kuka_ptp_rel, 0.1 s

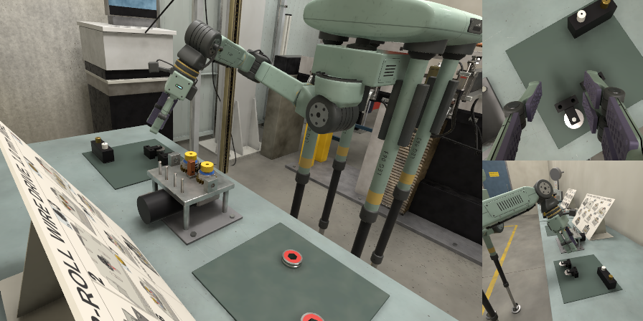R joints 96 99 -68 123 -92 86 57, 644 -246 125, 44 -18 -88, -45 -89 -4, 48. Torso joints 618. Base. Camera 958 459 390, -60 -68 -43, -77 63 9

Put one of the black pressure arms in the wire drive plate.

PTP_REL {A1 0.81, A2 -0.98, A3 -0.43, A4 -0.65, A5 -0.07, A6 -0.66, A7 -5.73}
